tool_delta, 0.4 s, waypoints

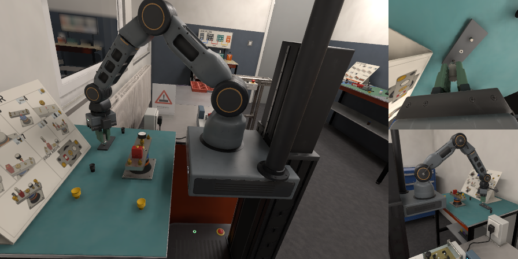R -324 430 734, 0 100 0, 69 0 72, 16. Base. Camera 480, 4 44 90, 99 -10 0

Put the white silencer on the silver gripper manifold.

R420501446500500445484
